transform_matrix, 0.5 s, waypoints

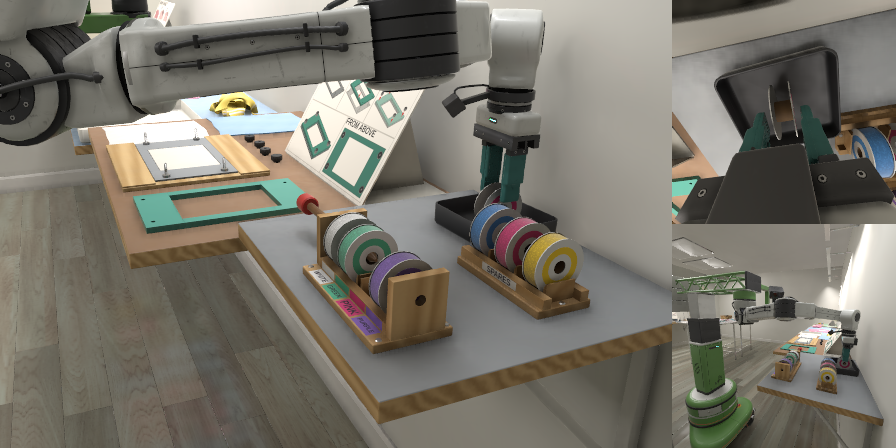R 948 70 70, 0 0 -100, 5 -100 0, 40. Camera 381 -721 383, 33 87 -37, 94 -35 1
matrix: 0.999 0.047 -0.005 0.948 0.047 -0.999 0.000 0.070 -0.005 0.000 -1.000 0.070; gripper: 0.040

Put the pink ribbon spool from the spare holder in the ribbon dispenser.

matrix: 0.999 0.046 -0.003 0.944 0.046 -0.999 0.000 0.059 -0.003 -0.001 -1.000 0.120
